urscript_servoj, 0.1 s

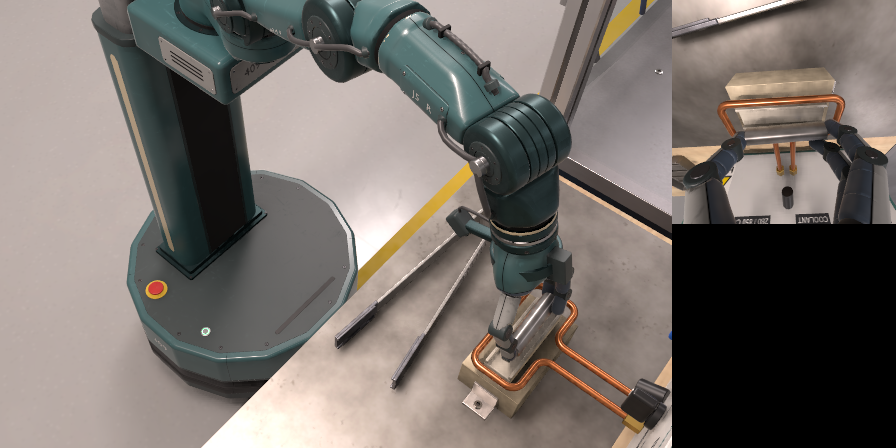R joints 22 -6 58 32 5 73 -105, 690 -168 87, 30 0 -95, 1 100 1, 67, tips 0 -43 122, 10 45 123, -10 32 123. Torso joints 655. Camera 780 -579 753, -39 45 -81, 75 66 0
servoj([0.3776, -0.1096, 1.0061, 0.5594, 0.0885, 1.2764, -1.8360])
rq_move(94)
set_thumb([0.000, -0.043, 0.122])
set_index([0.010, 0.045, 0.123])
set_middle([-0.010, 0.032, 0.123])
set_torso([0.655])

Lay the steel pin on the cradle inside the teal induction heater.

servoj([0.3814, -0.1081, 1.0106, 0.5650, 0.0985, 1.2682, -1.8292])
rq_move(130)
set_thumb([0.000, -0.020, 0.120])
set_index([0.010, 0.018, 0.121])
set_middle([-0.010, 0.028, 0.123])
